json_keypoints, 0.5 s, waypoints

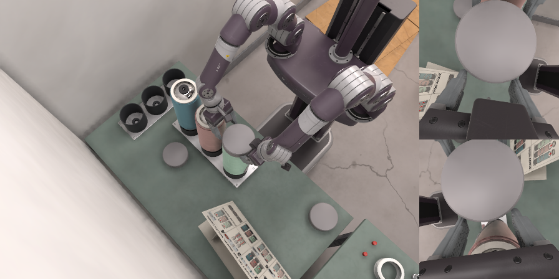R 447 -114 377, 1 41 -91, 100 0 0, 72. L 447 17 378, 0 -41 -91, -100 -1 0, 73. Base. Camera 800 221 1574, -22 -27 -94, -71 70 -4
{"right": {"points": [446.4, -163.5, 486.3, 400.9, -113.9, 376.8, 493.3, -114.1, 377.2]}, "left": {"points": [446.9, 66.1, 487.3, 400.6, 16.1, 378.0, 493.8, 16.9, 378.0]}, "base": [0.0, 0.0, 0.000]}

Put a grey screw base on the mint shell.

{"right": {"points": [434.7, -160.1, 482.0, 394.1, -104.7, 373.4, 485.4, -113.9, 373.4]}, "left": {"points": [457.1, 61.4, 484.0, 406.7, 15.8, 374.9, 498.8, 7.0, 375.2]}}
